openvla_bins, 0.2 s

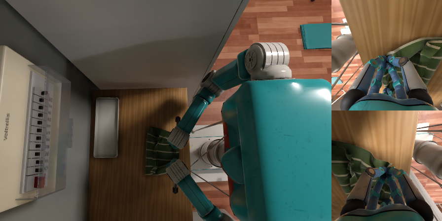R 50 144 1061, 0 18 98, 67 73 -13, 1, tips 0 -10 124, 6 0 124, 0 4 127, -7 0 125. L 44 268 1039, 0 18 98, -74 66 -12, 3, tips 0 10 124, 9 0 126, 0 -6 127, -6 0 125. Base. Camera 1111, 0 -18 -98

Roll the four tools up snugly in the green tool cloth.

128 128 128 128 127 128 0 128 128 128 128 128 128 128 128 128 128 128 128 128 128 128 128 128 128 0 128 128 128 128 128 128 128 128 128 128 128 128 128 128 128
